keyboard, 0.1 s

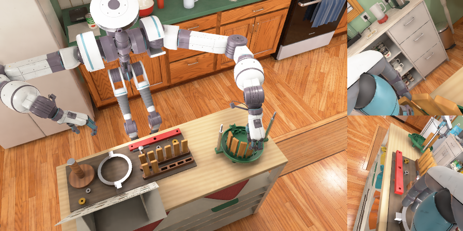R -520 1048 763, 0 100 0, 100 0 0, 60, tips 21 18 153, 30 98 155, 6 98 154. L 322 1083 673, 2 100 -3, -19 3 98, 7, tips 22 -44 153, 29 -72 155, 6 -71 155. Base. Camera 1252, -4 78 63, 100 6 0

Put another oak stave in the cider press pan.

L> x7
